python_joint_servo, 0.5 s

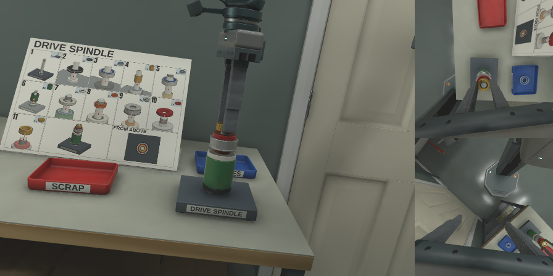R joints -9 145 31 133 -39 64 -129, 372 -238 1244, 0 0 -100, 0 100 0, 128. L joints 98 39 -94 116 -85 88 141, 531 163 1047, 0 0 -100, 90 -43 0, 34. Torso joints 759. Base. Camera 79 562 1173, 76 -60 -26, -59 -80 13
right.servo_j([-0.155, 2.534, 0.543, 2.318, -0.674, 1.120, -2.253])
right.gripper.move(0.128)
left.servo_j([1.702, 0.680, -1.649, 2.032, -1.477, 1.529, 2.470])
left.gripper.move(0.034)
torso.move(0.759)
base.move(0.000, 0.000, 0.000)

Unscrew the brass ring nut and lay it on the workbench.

left.servo_j([1.718, 0.678, -1.671, 2.031, -1.469, 1.512, 2.843])
left.gripper.move(0.025)
